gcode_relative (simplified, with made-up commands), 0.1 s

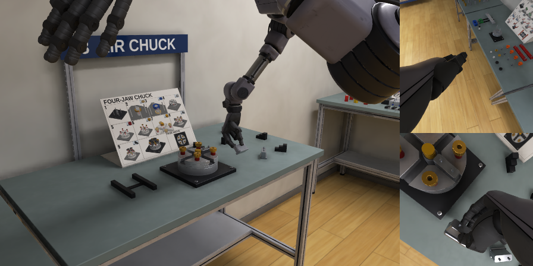R -6 -427 946, -34 57 -75, 44 -61 -66, 14, tips 15 32 124, 22 61 125, 5 61 125, -12 42 56, -28 40 51. L 447 331 1402, -6 -50 -87, -78 -52 35, 29, tips 55 -104 74, 30 -143 97, 5 -154 102, -20 -144 98, -44 -120 88. Base. Camera 452 823 1410, -22 -93 -30, -97 23 1

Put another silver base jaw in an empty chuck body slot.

T1 G91 G1 X4.8 Y11.5 Z-0.2 A0.8 B-3.1 C6.4 S0.5
T2 G91 G1 X0.0 Y0.0 Z0.0 A0.0 B0.0 C0.0 S29.1
